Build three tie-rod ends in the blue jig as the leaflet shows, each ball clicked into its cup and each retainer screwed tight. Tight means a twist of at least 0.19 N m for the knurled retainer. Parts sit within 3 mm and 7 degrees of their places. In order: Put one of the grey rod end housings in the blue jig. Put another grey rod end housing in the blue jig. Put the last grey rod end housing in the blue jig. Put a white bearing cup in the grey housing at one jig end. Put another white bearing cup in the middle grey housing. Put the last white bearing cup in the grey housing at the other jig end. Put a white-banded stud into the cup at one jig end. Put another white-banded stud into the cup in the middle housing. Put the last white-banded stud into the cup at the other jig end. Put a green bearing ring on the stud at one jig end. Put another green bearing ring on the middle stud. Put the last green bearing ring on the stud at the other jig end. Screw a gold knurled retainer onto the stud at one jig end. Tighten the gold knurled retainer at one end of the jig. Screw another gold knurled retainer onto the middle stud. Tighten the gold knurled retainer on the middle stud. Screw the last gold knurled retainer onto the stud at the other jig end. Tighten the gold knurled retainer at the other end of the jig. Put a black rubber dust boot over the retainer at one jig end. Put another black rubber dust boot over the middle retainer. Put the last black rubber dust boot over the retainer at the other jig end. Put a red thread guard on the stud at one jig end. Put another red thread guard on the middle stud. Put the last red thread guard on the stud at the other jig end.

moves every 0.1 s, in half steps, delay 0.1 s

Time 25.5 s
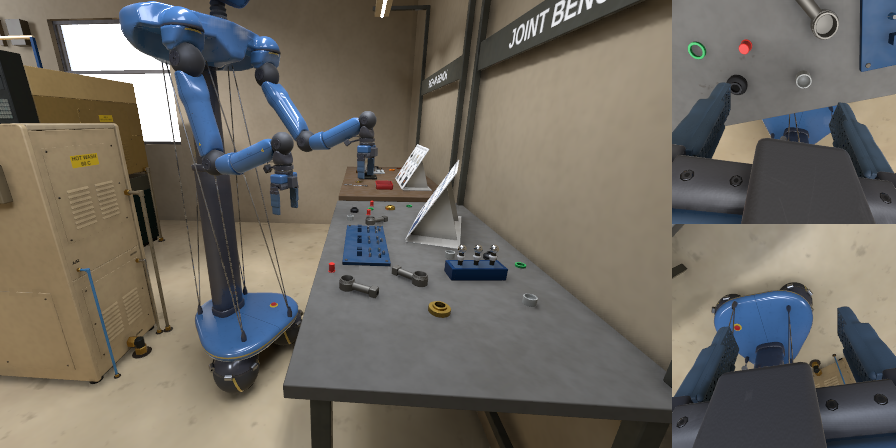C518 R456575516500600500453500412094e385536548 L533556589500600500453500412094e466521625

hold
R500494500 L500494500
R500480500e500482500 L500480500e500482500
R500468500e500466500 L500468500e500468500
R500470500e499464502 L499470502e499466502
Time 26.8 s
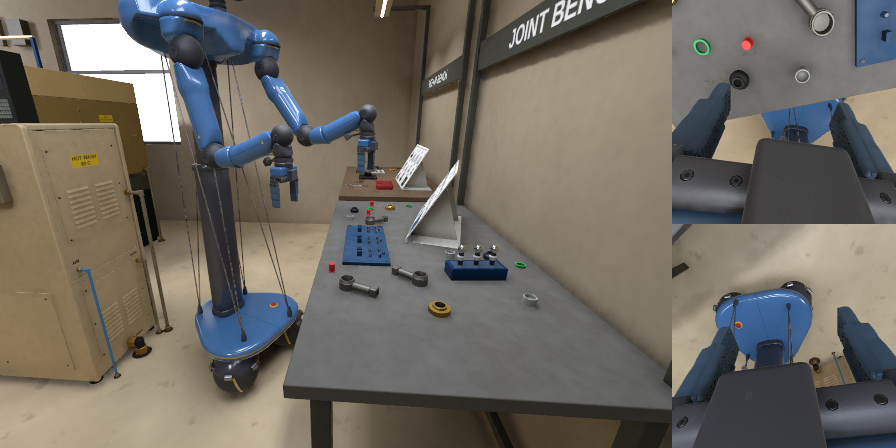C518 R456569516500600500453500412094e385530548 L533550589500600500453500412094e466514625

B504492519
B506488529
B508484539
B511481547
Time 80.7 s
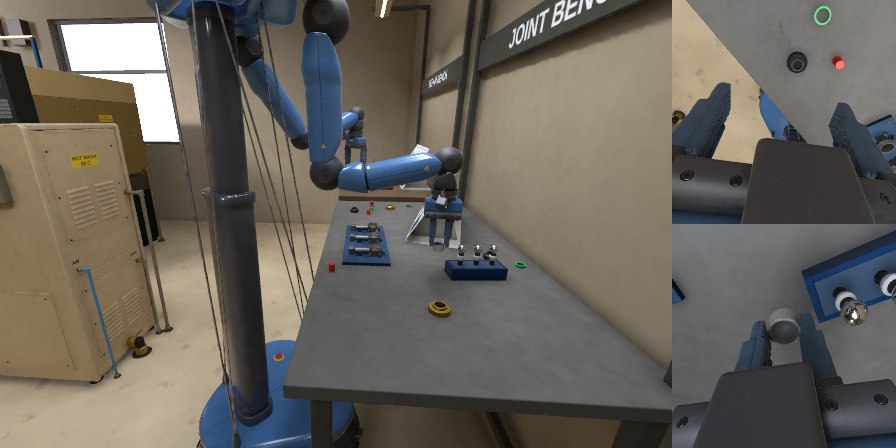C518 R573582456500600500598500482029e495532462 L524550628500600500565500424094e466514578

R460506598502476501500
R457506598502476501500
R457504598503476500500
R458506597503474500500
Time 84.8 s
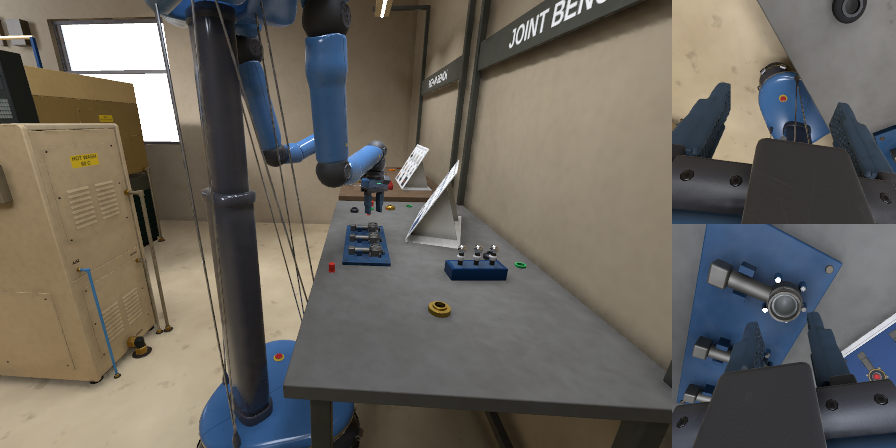C518 R537583539500600500586500552042e499532469 L495571614500600500571500430094e441529559

hold
hold
hold
B500502495
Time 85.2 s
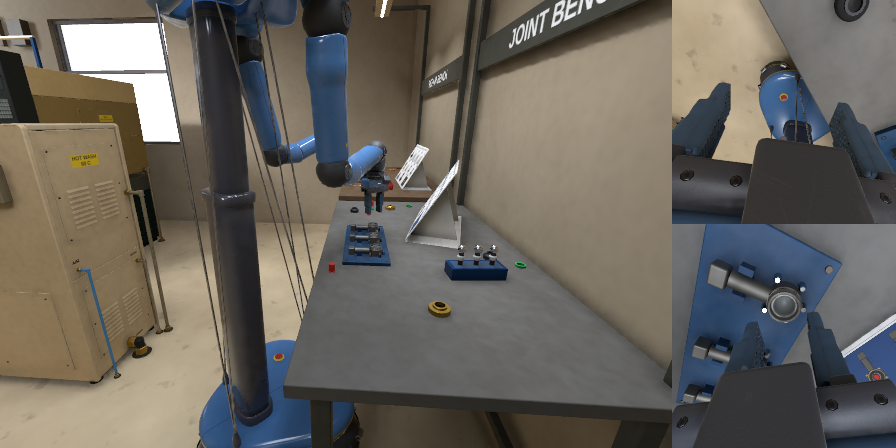C518 R537583539500600500586500552042e499532469 L495571614500600500571500430094e440529559

B501504487
B502507478
B503509469
B504512460
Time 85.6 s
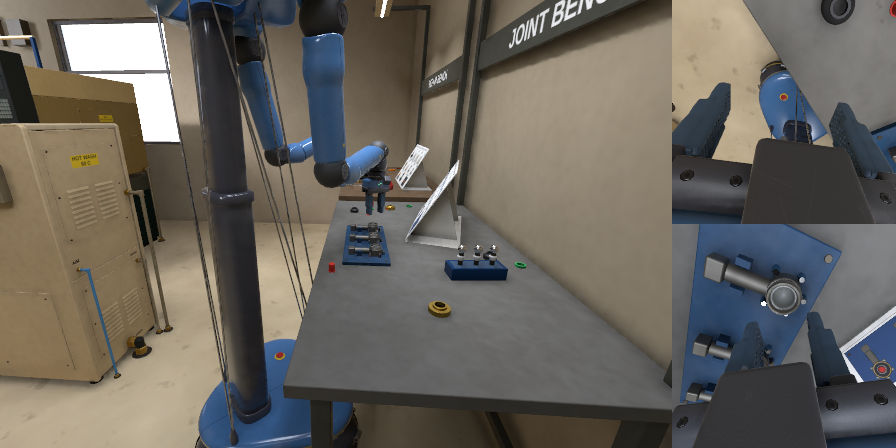C518 R539583536500600500588500547042e498532468 L500571614500600500568500426094e442529561

B505514452
L500500500 B505516445
B506518439
B507520433
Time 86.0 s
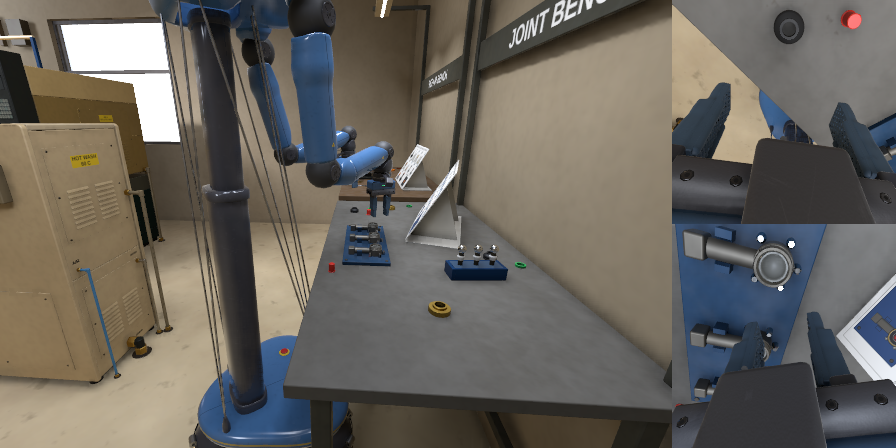C518 R542583527500600500594500533042e492532467 L517571610500600500556500417094e450529566

B508521428
B508521424
B508522422
B508523421
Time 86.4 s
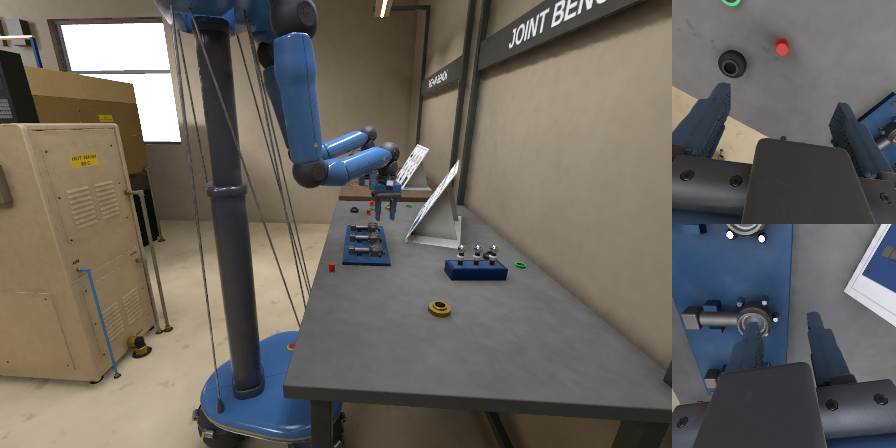C518 R545583514500600500599500511042e483532466 L539571600500600500535500406094e464529572

B508523420
R500498500 B508522421
B508522423
B508522426
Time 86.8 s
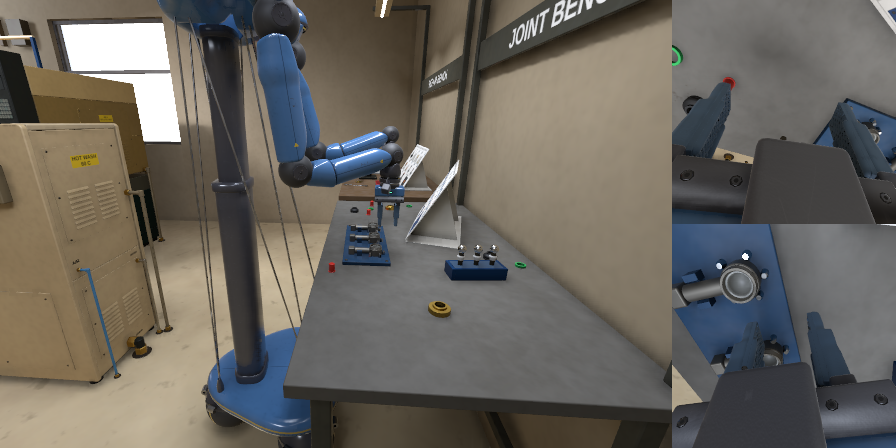C518 R545583499500600500599500486042e473532468 L560571584500600500512500401094e480529575

B507520431
B506518436
B506517442
B505515448
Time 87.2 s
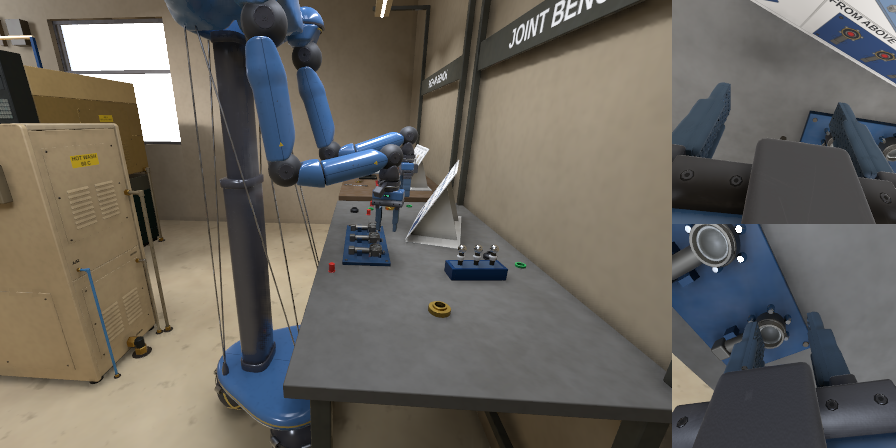C518 R542583487500600500594500466042e464532472 L574571567500600500491500400094e495529575

B504513455
B503510464
B503508473
B502505482
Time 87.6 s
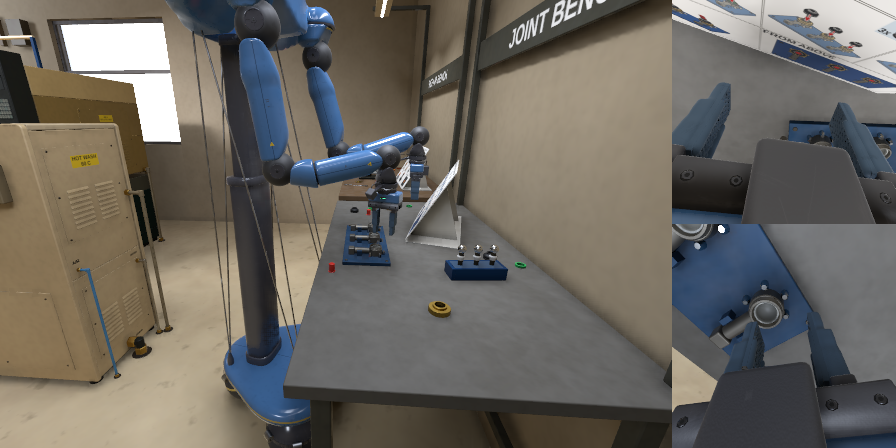C518 R539583480500600500589500454042e460532475 L581571555500600500478500402094e504529573

B501503492
hold
hold
R492494494500502500500 L494500488500500497460
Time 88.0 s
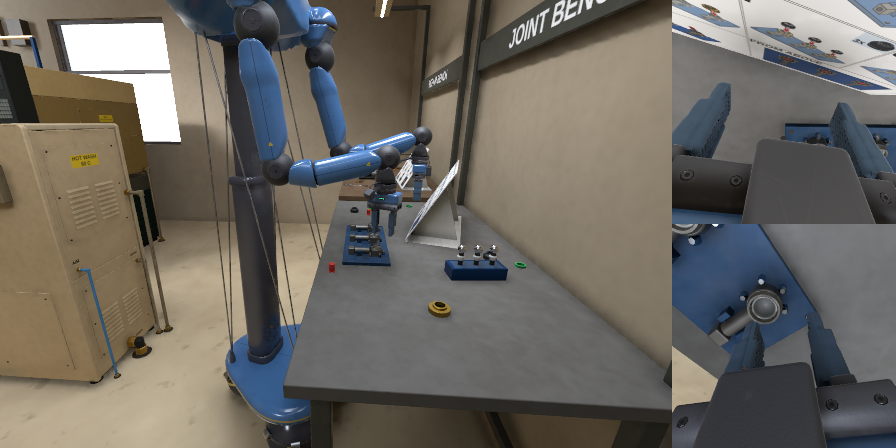C518 R538583478500600500588500452042e459532476 L582571553500600500476500403094e506529572

R482486484500506500500 L489502469501500496460
R470474470500512500500 L480502444502502491460
R457464457500516500500 L474504422503504487500
R451460452500518500500 L470504411502504484460
